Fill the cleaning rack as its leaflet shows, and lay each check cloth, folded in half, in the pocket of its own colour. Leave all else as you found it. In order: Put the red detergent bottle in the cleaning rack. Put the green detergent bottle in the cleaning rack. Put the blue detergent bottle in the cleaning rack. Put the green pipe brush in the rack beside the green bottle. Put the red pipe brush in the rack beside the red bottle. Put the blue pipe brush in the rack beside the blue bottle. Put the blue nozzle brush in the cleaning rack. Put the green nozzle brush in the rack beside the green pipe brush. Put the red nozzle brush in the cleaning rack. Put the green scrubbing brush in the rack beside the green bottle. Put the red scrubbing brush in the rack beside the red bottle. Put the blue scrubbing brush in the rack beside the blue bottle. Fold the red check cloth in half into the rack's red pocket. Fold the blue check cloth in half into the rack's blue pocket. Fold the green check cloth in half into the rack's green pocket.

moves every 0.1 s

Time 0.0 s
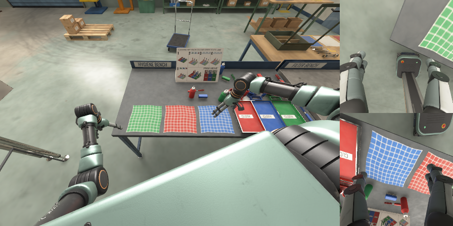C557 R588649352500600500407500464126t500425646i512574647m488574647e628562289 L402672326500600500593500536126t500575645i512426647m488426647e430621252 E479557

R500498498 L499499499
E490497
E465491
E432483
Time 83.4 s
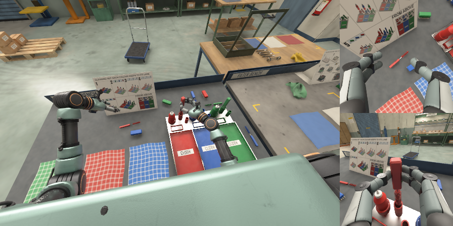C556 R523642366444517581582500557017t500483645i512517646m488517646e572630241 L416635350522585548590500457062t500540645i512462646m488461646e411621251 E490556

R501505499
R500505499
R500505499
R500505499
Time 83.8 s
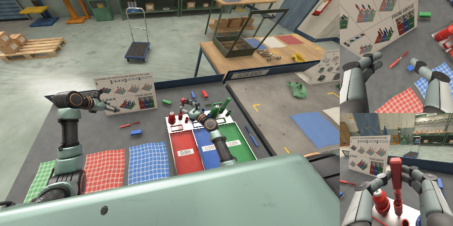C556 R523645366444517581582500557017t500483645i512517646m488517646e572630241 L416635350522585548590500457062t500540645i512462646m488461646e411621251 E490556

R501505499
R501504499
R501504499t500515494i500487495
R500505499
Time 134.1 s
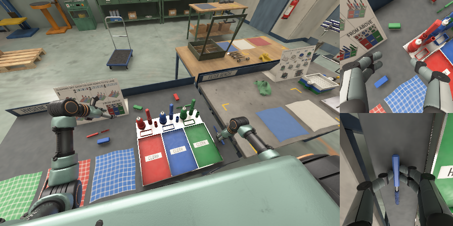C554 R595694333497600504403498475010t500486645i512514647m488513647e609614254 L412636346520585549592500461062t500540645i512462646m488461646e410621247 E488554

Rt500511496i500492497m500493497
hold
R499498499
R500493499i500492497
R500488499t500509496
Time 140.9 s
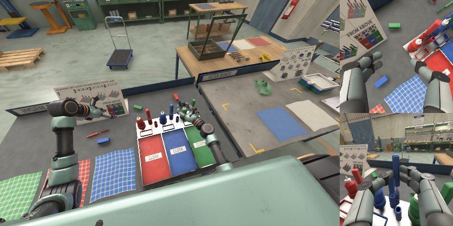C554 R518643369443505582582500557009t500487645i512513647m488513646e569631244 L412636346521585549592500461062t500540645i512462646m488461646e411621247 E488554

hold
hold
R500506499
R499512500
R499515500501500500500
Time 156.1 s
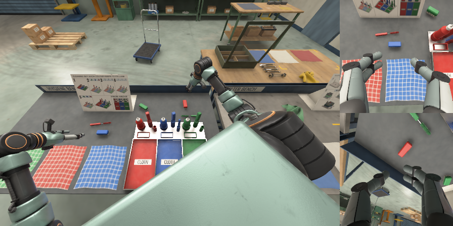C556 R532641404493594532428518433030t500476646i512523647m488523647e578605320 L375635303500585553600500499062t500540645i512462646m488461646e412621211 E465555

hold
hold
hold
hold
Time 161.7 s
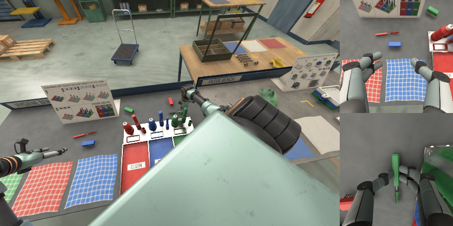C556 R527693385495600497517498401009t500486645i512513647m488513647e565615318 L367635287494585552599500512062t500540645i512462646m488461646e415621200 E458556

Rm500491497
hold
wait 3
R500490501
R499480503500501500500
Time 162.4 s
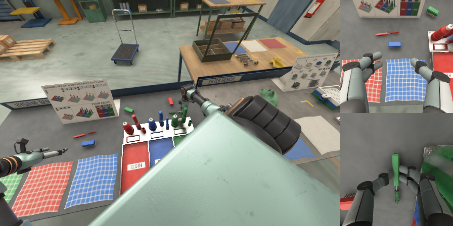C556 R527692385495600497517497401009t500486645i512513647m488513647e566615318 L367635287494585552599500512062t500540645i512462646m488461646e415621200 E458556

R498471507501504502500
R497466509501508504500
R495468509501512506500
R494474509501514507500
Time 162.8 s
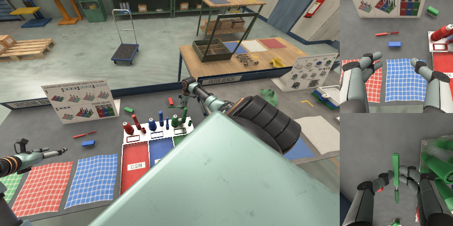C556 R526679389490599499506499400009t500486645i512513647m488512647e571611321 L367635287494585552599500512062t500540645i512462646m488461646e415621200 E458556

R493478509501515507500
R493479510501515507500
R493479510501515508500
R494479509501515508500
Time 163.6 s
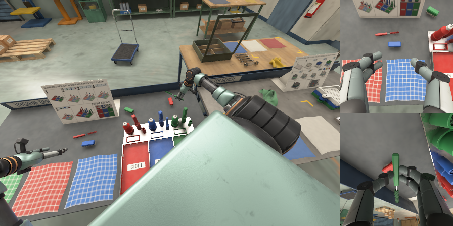C556 R518662397469595509462497408009t500486645i512513647m488512647e579602325 L367635287494585552599500512062t500540645i512462646m488461646e415621200 E458556

R484483499498514509500
R483483498498514509500
R482483497497514509500
R482483497496514510500
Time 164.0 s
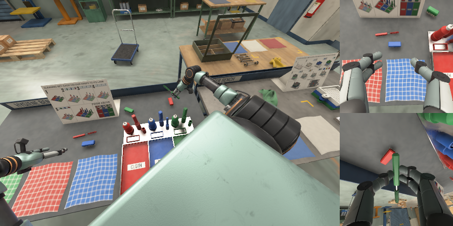C556 R511655398459590513445487418009t500486645i512513647m488512647e581601325 L367635287494585552599500512062t500540645i512462646m488461646e415621200 E458556

R482483497496513510500
R482483497496513510500
R482483497495513510500
R483484497495513510500
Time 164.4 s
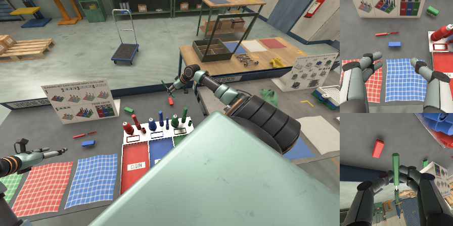C556 R503649397450585516433473431009t500486645i512513647m488512647e582600325 L367635287494585552599500512062t500540645i512462646m488461646e415621200 E458556

R482483497495513510500
R482484496495512510500
R483484497495512510500
R482484497494512511500
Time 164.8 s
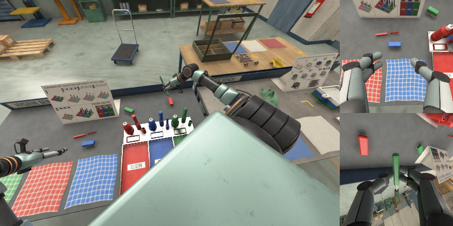C556 R495642396441578520426458448009t500486645i512513647m488512647e583600325 L367635287494585552599500512062t500540645i512462646m488461646e415621200 E458556

R482486495494511511500
R481488493493511511500
R480490491493511511500
R478492489493511511500
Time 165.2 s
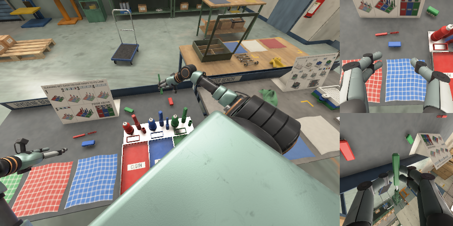C556 R488637394434571523426444463009t500486645i512513647m488512647e581602323 L367635287494585552599500512062t500540645i512462646m488461646e415621200 E458556

R477494487492511511500
R477494487491510511500
R477495486491509511500
R477495487492509511500
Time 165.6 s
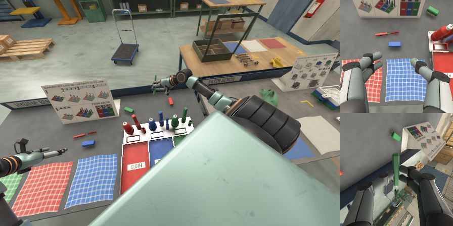C556 R476635389426562526433427484009t500486645i512513647m488512647e577608320 L367635287494585552599500512062t500540645i512462646m488461646e415621200 E458556

R477495486491509511500
R477495487491509511500
R478495487491509511500
R477495486491509511500
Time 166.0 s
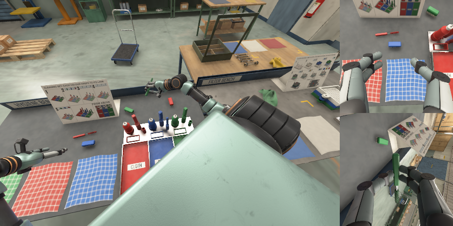C556 R466633384420553528445416503009t500486645i512513647m488512647e571615314 L367635287494585552599500512062t500540645i512462646m488461646e415621200 E458556

R477495487491508511500
R478495487490508512500
R478495487490507512500
R478496487489507512500
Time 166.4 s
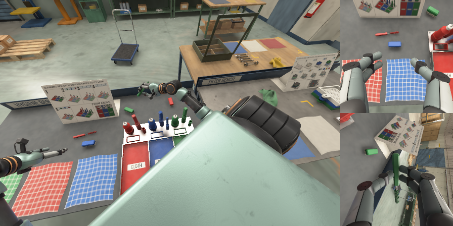C556 R456631379416544531461410522009t500486645i512513647m488512647e563622307 L367635287494585552599500512062t500540645i512462646m488461646e415621200 E458556

R478495488490507511500
R478495488490506511500
R481495489491505510500
R484496490492505509500
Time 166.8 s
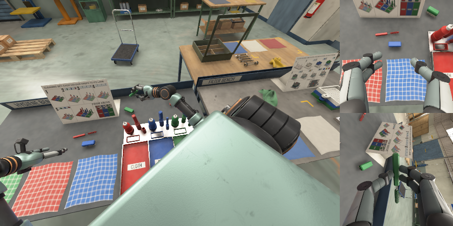C556 R447629374412535533479410538009t500486645i512513647m488512647e554626300 L367635287494585552599500512062t500540645i512462646m488461646e415621200 E458556

R489497492494504506500
R493498495497503504500
R497498498499501502500
hold
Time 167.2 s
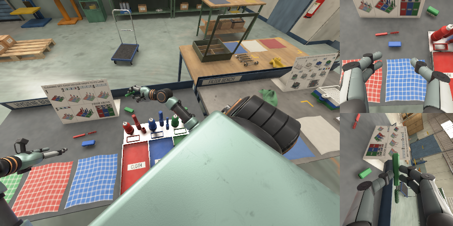C556 R443628372411531535486411544009t500486645i512513647m488512647e549628297 L367635287494585552599500512062t500540645i512462646m488461646e415621200 E458556

R501499499
hold
B500500499
B498501493
B495502481
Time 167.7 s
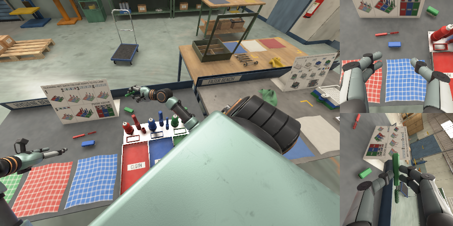C556 R443629372411531535486411544009t500486645i512513647m488512647e549628296 L367635287494585552599500512062t500540645i512462646m488461646e415621200 E458556

B491504466
B487506453
B484507443
B482508435
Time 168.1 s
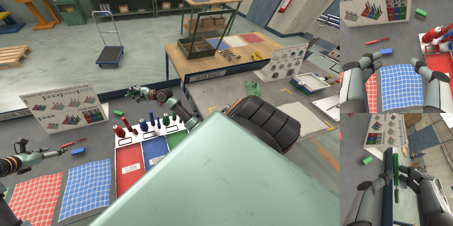C556 R443629372411531535486411544009t500486645i512513647m488512647e550628296 L367635287494585552599500512062t500540645i512462646m488461646e416621200 E458556

B481509429
B480510425
B480510423
B480509427
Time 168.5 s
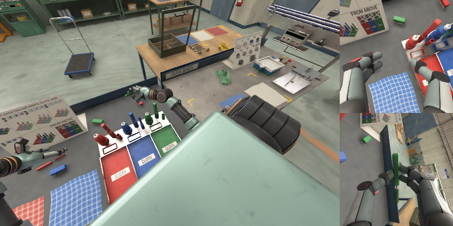C556 R443629372411531534486411544009t500486645i512513647m488512647e549628296 L367635287494585552599500512062t500540645i512462646m488461646e415621200 E458556

B482508434
B485507443
Rt500510496i500492497m500490496 B488506453
B490505464
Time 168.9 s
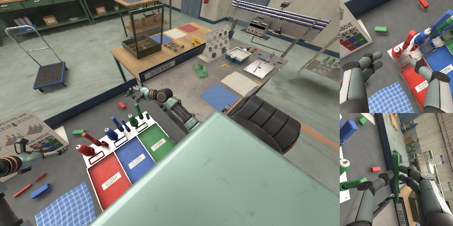C556 R443628373411531534486411544009t500486645i512513647m488512647e548628297 L367635287493585552599500512062t500540645i512462646m488461646e415621201 E458556

B494503478
hold
hold
hold
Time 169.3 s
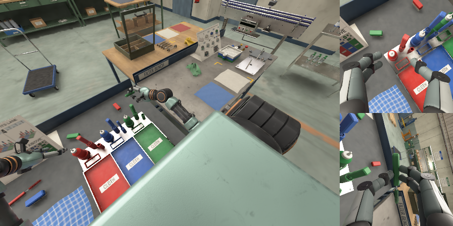C556 R443628373411531535486411544009t500486645i512513647m488512647e549628297 L367635287494585552599500512062t500540645i512462646m488461646e415621201 E458556

hold
hold
hold
E512500
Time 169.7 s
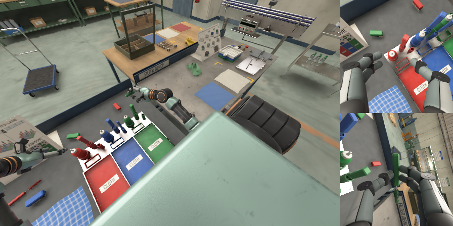C556 R443628372411531535486411544009t500486645i512513647m488512647e549628297 L367635287494585552599500512062t500540645i512462646m488461646e415621200 E458556

E538498
E570496
E594494
E599493
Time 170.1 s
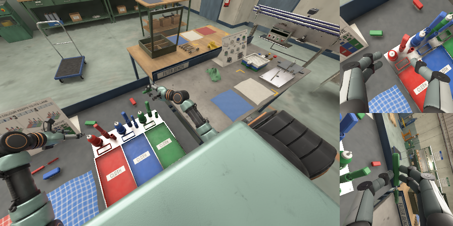C555 R477629382422531554497411546009t500486645i512513647m488512647e563628284 L383636317506585552599500488062t500540645i512462646m488461646e410621221 E471555

E582494
hold
hold
hold
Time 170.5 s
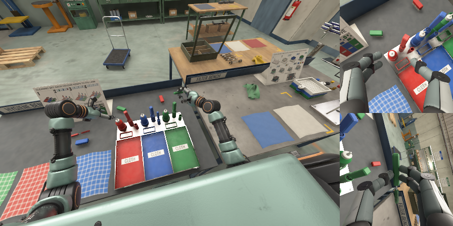C554 R519629383440531573510411545009t500486645i512513647m488512647e574629265 L411636345520585549592500462062t500540645i512462646m488461646e410621246 E487554

hold
hold
hold
hold
R501500497499500503500
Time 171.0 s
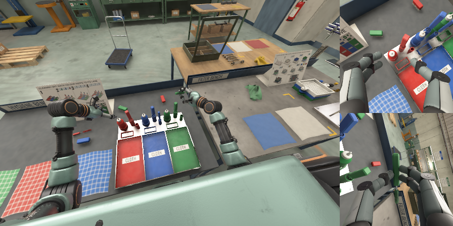C554 R520629382440531574510411545009t500486645i512513647m488512647e575629264 L412636346521585549592500461062t500540645i512462646m488461646e411621247 E488554

R503500496498501506500
R505502494497501508500
R506502492496501510500
R506503491495501512500
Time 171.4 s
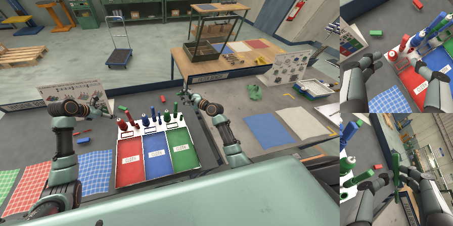C554 R522630380437527573522416550009t500486645i512513647m488512647e578628262 L412636346521585549592500461062t500540645i512462646m488461646e411621247 E488554

R506503491495502514500
R506504491495502514500
R506503491495502514500
R506503491494502514500
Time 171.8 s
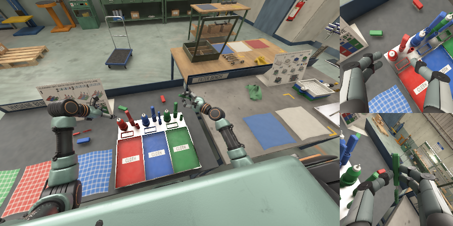C554 R524632377435519573540427555009t500486645i512513647m488512647e583628258 L412636346521585549592500461062t500540645i512462646m488461646e411621247 E488554

R506502491494503513500
R506503490494503513500
R506502490495503513500
R506503491494503513500
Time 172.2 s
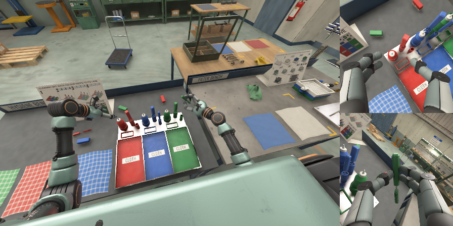C554 R527633373435513575556441559009t500486645i512513647m488512647e586627253 L412636346521585549592500461062t500540645i512462646m488461646e410621247 E488554

R505503491494504513500
R505503491494504513500
R505503491494504513500
R504503493493504512500
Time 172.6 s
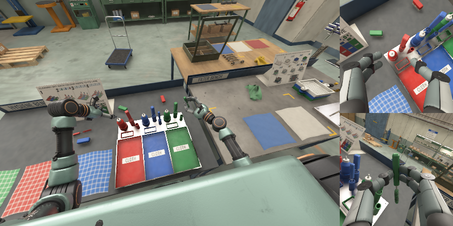C554 R529635370437509577567457560009t500486645i512513647m488512647e587627248 L412636346521585549592500461062t500540645i512462646m488461646e411621247 E488554

R503505494493504512500
R500507497493505512500
R498510501493505512500
R495511504493505512500
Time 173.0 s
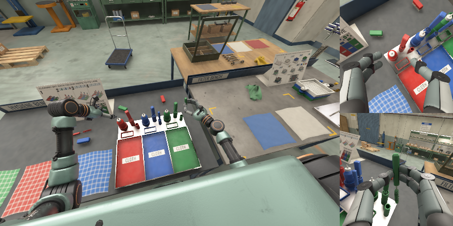C554 R529638370441507580577476559009t500486645i512513647m488512647e583628246 L412636346520585549592500461062t500540645i512462646m488461646e410621247 E488554

R494512505494505511500
R494511505494505510500
R495509504494504509500
R497506502496503506500
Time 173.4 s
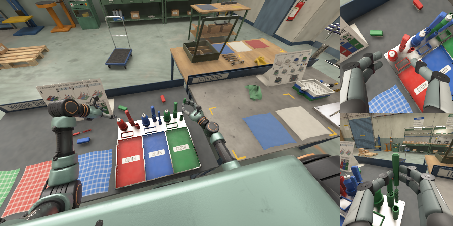C554 R526643372446506584584495554009t500486645i512513647m488512647e576630246 L412636346521585549592500461062t500540645i512462646m488461646e411621247 E488554

R499504501498502504500
hold
R500500500
hold
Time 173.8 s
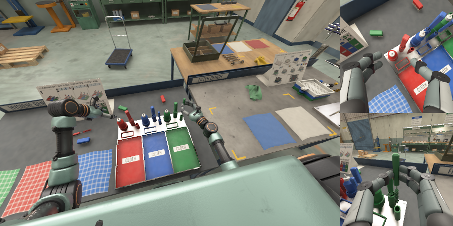C554 R526644373447505585585498553009t500486645i512513647m488512647e574630246 L412636346521585549592500461062t500540645i512462646m488461646e411621247 E488554

hold
R500505499499500500500
R500511499499500499500
R499515500
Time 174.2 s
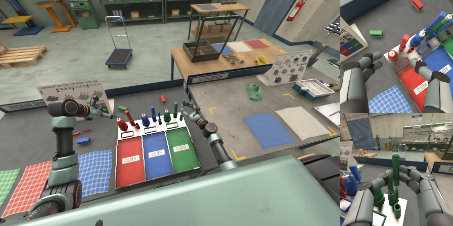C554 R526648373447506585585498553009t500486645i512513647m488512647e574630247 L412636346521585549592500461062t500540645i512462646m488461646e411621247 E488554

R499514500500500499500
R500508499500500499500
R500502499
hold
hold
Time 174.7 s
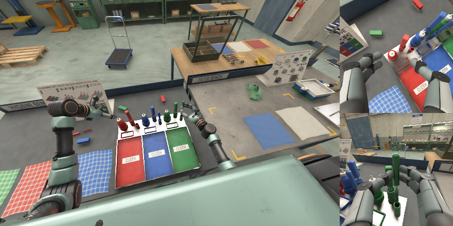C554 R526651373447507585585497553009t500486645i512513647m488512647e572630247 L412636346521585549592500461062t500540645i512462646m488461646e411621247 E488554

hold
R501502498
R501504498
R501505499
R501505499
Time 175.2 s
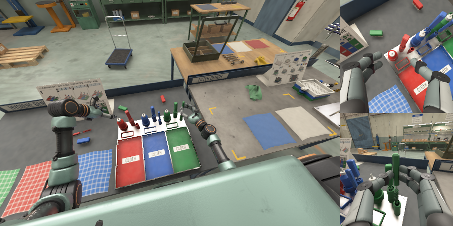C554 R526652373447507585585497553009t500486645i512513647m488512647e572631247 L412636346521585549592500461062t500540645i512462646m488461646e411621247 E488554

R501505499
R500505499
R500504499
R501505499
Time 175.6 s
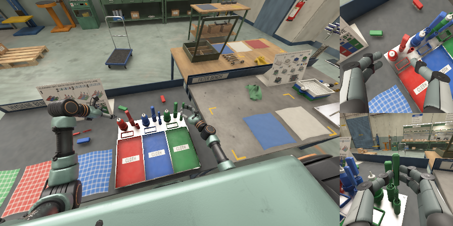C554 R526655373447507585585497553009t500486645i512513647m488512647e572631248 L412636346521585549592500461062t500540645i512462646m488461646e411621247 E488554

R501505499
R500505499
R500505499
R500504499
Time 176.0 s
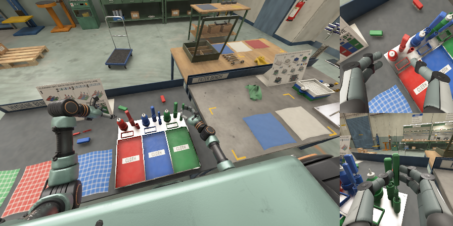C554 R526658373447507585585497553009t500486645i512513647m488512647e571631248 L412636346521585549592500461062t500540645i512462646m488461646e411621247 E488554

R500504499
R501505499
R501505499
R501505499
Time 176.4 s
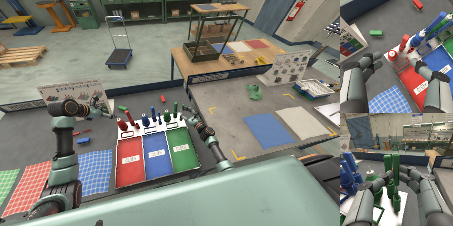C554 R526660373447507585585497553009t500486645i512513647m488512647e571631249 L412636346521585549592500461062t500540645i512462646m488461646e411621247 E488554

R500505499
R500505499
R500505499
R501505499
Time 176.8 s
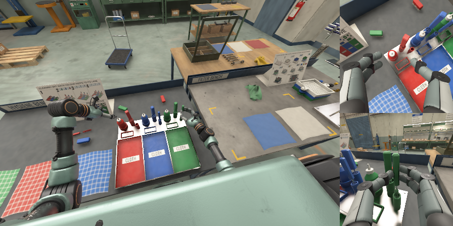C554 R526662373447507585585497553009t500486645i512513647m488512647e570631250 L412636346521585549592500461062t500540645i512462646m488461646e411621247 E488554

R501505499
R501505499
R500505499
R500504499
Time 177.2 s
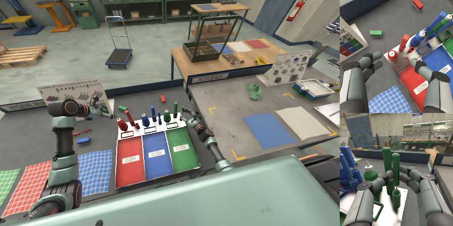C554 R526665373447507585585497553009t500486645i512513647m488512647e569631251 L412636346521585549592500461062t500540645i512462646m488461646e411621247 E488554

R500504499
R500505499
R500505499
R501504499
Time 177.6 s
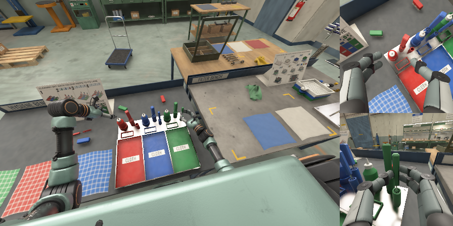C554 R526667373447507585585497553009t500486645i512513647m488512647e569631252 L412636346521585549592500461062t500540645i512462646m488461646e411621247 E488554

R501504499
R501504499
R500499499
hold
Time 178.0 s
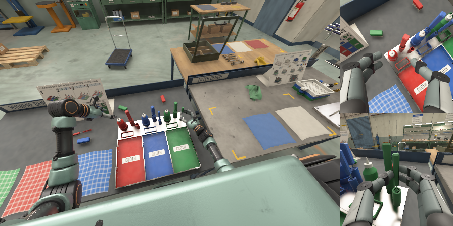C554 R526668373447507585585497553009t500486645i512513647m488512647e569631253 L412636346521585549592500461062t500540645i512462646m488461646e411621248 E488554

hold
R501499499
hold
hold
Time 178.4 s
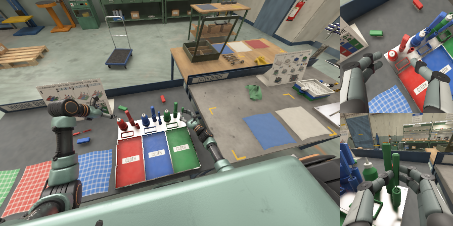C554 R526668373447507585585497553009t500486645i512513647m488512647e569631252 L412636346521585549592500461062t500540645i512462646m488461646e411621247 E488554

Rt500506498i500495498m500494498
Rt500501500i500499500m500499500
Rt500499500i500501500m500501500
Rt500498500i500503500m500503500
